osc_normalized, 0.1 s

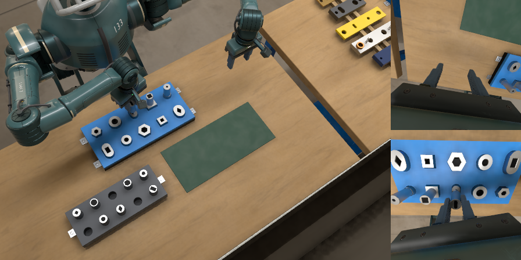R 295 -5 99, 0 0 -100, 26 -97 0, 24. L 360 379 157, 0 0 -100, 1 -100 0, 60. Base. Camera 882 -210 1253, -31 27 -91, 53 84 6

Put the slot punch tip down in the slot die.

[0.001, 0.000, -0.009, 0.000, 0.000, 0.000, 1.00, 0.000, 0.000, 0.000, 0.000, 0.000, 0.000, -0.08, 0.000, 0.000, 0.000]
